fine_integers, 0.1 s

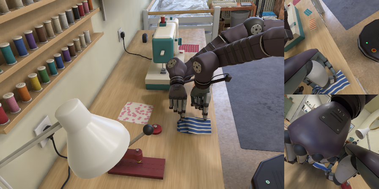R 698 81 47, -6 47 -88, -11 88 47, 0, tips 15 27 139, 16 42 139, 7 38 65, -9 37 58, -23 35 52. L 605 58 44, -5 47 -88, -11 88 47, 0, tips 15 -34 139, 16 -48 139, 7 -37 65, -10 -36 58, -22 -35 52. Camera 677 841 674, 20 -81 -55, -98 -19 -8
69837,8065,4699,1842,-30158,-7530,0,1503,2695,13924,1589,4152,13893,693,3753,6546,-882,3659,5793,-2331,3515,5240,60515,5793,4432,1839,-30163,-7545,0,1542,-3366,13884,1557,-4820,13924,689,-3741,6548,-975,-3601,5751,-2245,-3512,5196

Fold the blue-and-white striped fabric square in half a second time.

69506,6211,3397,1840,-30140,-7521,33,1524,3512,13742,1668,3574,13619,680,3725,6588,-881,3600,5790,-2334,3517,5234,60129,3633,3343,1836,-30176,-7531,0,1551,-3970,13749,1650,-4174,13662,693,-3694,6598,-978,-3608,5754,-2243,-3479,5241
